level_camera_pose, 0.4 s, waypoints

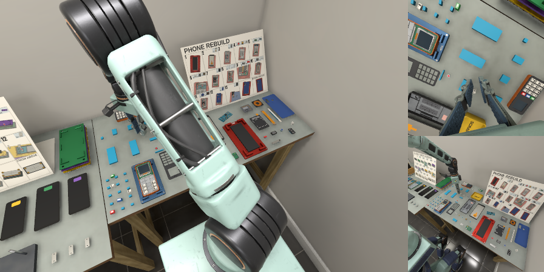R -265 604 511, 1 100 0, -93 1 37, 20. Base. Camera 660, 0 78 62, 100 0 0
R434651378501600500407501537020 B500500500

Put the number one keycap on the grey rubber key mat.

R432658384501600500411500545024
